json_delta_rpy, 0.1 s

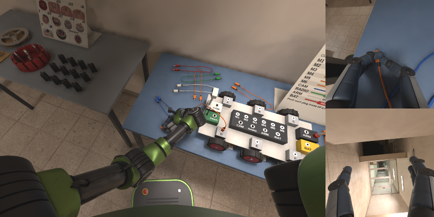R 107 -913 1271, 5 -100 3, 0 3 100, 126, tips 0 -75 146, 12 74 147, -12 74 147. L 462 -25 820, -11 69 -72, 95 -15 -29, 0, tips 0 7 144, 12 0 143, -12 -15 148. Base. Head -1 60. Camera 99 -6 1647, 50 -1 -87, -3 -100 0

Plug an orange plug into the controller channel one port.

{"left": {"position": {"x": 0.0, "y": 0.0, "z": 2.8}, "thumb": {"thumb_x": 0.0, "thumb_y": 1.8, "thumb_z": 1.4}, "index": {"index_x": 0.0, "index_y": -1.2, "index_z": 0.8}}}
